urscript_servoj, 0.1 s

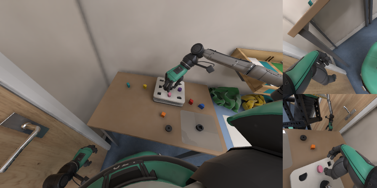R joints 58 73 -61 96 115 -80 -85, 415 -306 941, 2 -1 -100, -18 98 -1, 36, tips 15 22 124, 24 72 125, 6 73 125, -10 41 64, -22 40 58. L joints -36 32 -7 108 34 -27 -20, 245 238 644, 0 1 -100, -88 47 1, 40, tips 15 -19 125, 21 -74 125, 4 -74 125, -12 -75 122, -27 -77 109. Torso joints 302. Base. Camera 105 -22 1351, 60 -19 -78, -28 -96 2
servoj([1.0115, 1.2659, -1.0622, 1.6672, 2.0139, -1.3904, -1.4846]) # right
rq_move(160) # right
set_thumb([0.015, 0.022, 0.124]) # right
set_index([0.024, 0.072, 0.125]) # right
set_middle([0.006, 0.073, 0.125]) # right
set_ring([-0.010, 0.041, 0.064]) # right
set_little([-0.022, 0.040, 0.058]) # right
servoj([-0.6351, 0.5623, -0.1282, 1.8914, 0.5950, -0.4767, -0.3542]) # left
rq_move(148) # left
set_thumb([0.015, -0.019, 0.125]) # left
set_index([0.021, -0.074, 0.125]) # left
set_middle([0.004, -0.074, 0.125]) # left
set_ring([-0.012, -0.075, 0.122]) # left
set_little([-0.027, -0.077, 0.109]) # left
set_torso([0.302])
set_base([0.000, 0.000, 0.0000])

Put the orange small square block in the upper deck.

servoj([0.9733, 1.2602, -1.0798, 1.7898, 1.9971, -1.4640, -1.6063]) # right
set_thumb([0.015, 0.021, 0.124]) # right
set_middle([0.006, 0.073, 0.126]) # right
set_ring([-0.010, 0.041, 0.065]) # right
set_thumb([0.015, -0.019, 0.124]) # left
set_index([0.021, -0.075, 0.125]) # left
set_middle([0.004, -0.075, 0.125]) # left
